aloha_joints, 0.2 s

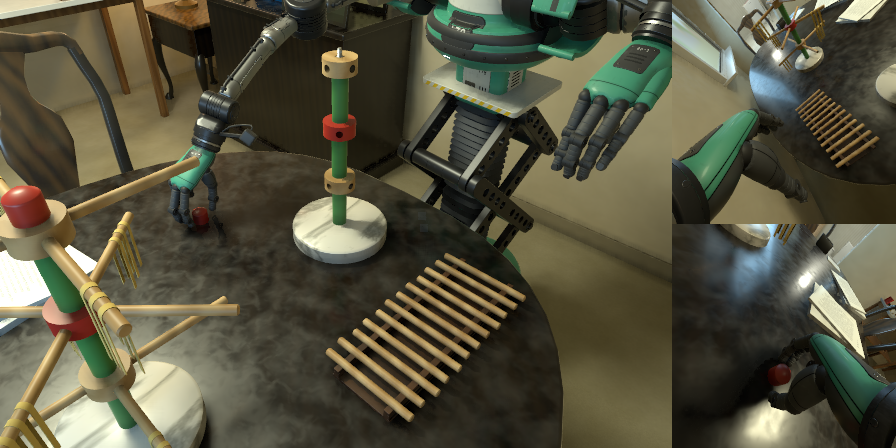R joints 87 17 -107 41 86 -34 19, 723 -148 20, 0 -1 -100, 98 22 -1, 48, tips 15 15 124, 24 79 126, 6 78 125, -10 41 66, -22 39 60. L joints 64 114 -43 119 100 -60 13, 411 444 313, 0 0 -100, -100 0 0, 96, tips 15 12 123, 21 -106 124, 4 -106 125, -13 -107 122, -28 -104 102. Torso joints 229. Base. Camera 1019 674 627, -50 -61 -61, -78 63 0
[1.113, 1.981, -0.756, 2.071, 1.753, -1.046, 0.234, 1.00, 0.015, 0.012, 0.123, 0.021, -0.106, 0.124, 0.004, -0.106, 0.125, -0.013, -0.107, 0.122, -0.028, -0.104, 0.102, 1.525, 0.302, -1.868, 0.717, 1.500, -0.586, 0.335, 0.50, 0.015, 0.015, 0.124, 0.024, 0.079, 0.126, 0.006, 0.078, 0.125, -0.010, 0.041, 0.066, -0.022, 0.039, 0.060, 0.229, 0.000, 0.000, 0.000]

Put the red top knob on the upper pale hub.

[1.112, 1.981, -0.756, 2.071, 1.753, -1.046, 0.234, 1.00, 0.015, 0.012, 0.123, 0.021, -0.106, 0.124, 0.004, -0.106, 0.125, -0.013, -0.107, 0.122, -0.028, -0.104, 0.102, 1.525, 0.302, -1.868, 0.717, 1.500, -0.586, 0.336, 0.43, 0.015, 0.019, 0.124, 0.024, 0.074, 0.126, 0.006, 0.074, 0.125, -0.010, 0.041, 0.066, -0.021, 0.039, 0.060, 0.229, 0.000, 0.000, 0.000]
